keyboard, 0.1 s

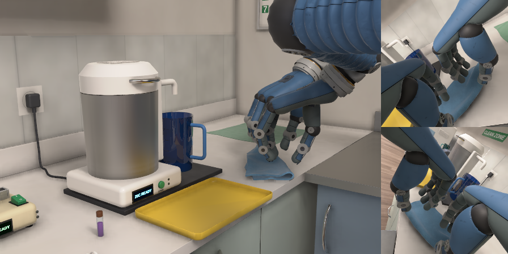R 249 306 1211, -12 99 -5, -92 -13 -38, 36, tips 26 43 198, 37 106 199, 7 106 200, -22 107 193. L 251 307 1094, -12 99 5, 93 13 -35, 36, tips 26 -44 198, 37 -105 200, 7 -106 200, -22 -107 194. Camera 371, 0 21 98, 100 1 0

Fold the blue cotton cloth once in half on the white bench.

R> f9 w1 x1 L> f8 k1 x1
